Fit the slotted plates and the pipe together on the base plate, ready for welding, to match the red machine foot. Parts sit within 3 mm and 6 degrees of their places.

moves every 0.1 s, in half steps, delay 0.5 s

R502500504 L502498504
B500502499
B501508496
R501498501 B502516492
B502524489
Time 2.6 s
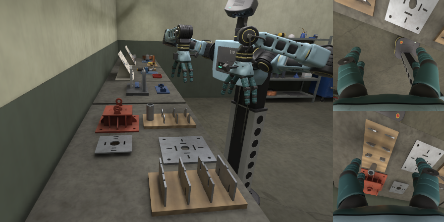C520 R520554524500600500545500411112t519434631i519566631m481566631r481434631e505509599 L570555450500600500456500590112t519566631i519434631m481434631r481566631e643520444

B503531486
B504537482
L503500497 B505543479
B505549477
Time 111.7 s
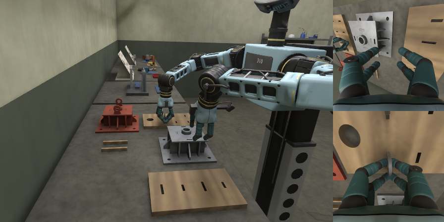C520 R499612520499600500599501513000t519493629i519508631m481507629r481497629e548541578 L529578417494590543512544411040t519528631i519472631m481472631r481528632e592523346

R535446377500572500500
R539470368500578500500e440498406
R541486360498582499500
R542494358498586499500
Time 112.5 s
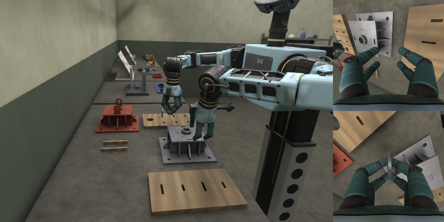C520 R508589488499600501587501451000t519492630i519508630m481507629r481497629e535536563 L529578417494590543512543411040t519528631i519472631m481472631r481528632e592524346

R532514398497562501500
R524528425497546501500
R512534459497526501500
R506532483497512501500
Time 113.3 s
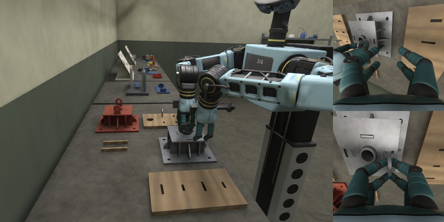C520 R520591445501600501516501401000t519492629i519508631m481507629r481497629e527540522 L529578416494590543512544411040t519528631i519472631m481472631r481528632e592524346

hold
hold
hold
R500498504
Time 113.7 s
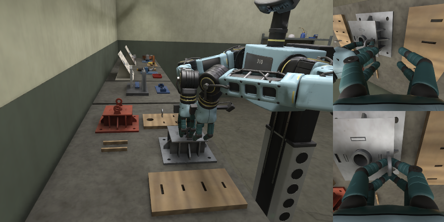C520 R521595443500600500513500401000t519492630i519508631m481507629r481497629e527543520 L529578417494590543512544411040t519528631i519472631m481472631r481528632e592524346

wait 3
R505500504493500501500
R506500507488500503500
R506502507489500504500e498500523
hold
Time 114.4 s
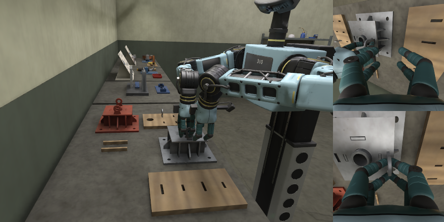C520 R520595443500600500513500401000t519492630i519508631m481507629r481497629e527543520 L529578416494590543512544411040t519528631i519472631m481472631r481528632e592524346

R503506503
R502508501
R502510501
R501510503t500518490i500467477
R501510503
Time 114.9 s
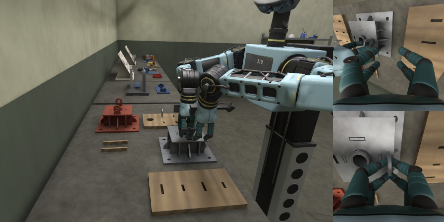C520 R521595444499600495513495401000t519492630i519508631m481507629r481497629e527543523 L529578416494590543512544411040t519528631i519472631m481472631r481528632e592524346

hold
hold
R501502503
R501496503
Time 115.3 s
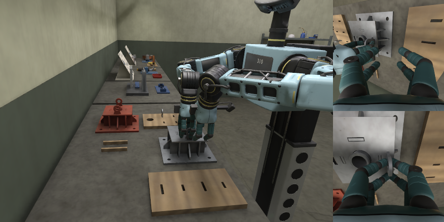C520 R521596444498600495513495401000t519493629i519508630m481507629r481497629e527543523 L529578416494590543512544411040t519528631i519472631m481472631r481528632e592524346

R502494501
R502494501
R503494499
hold
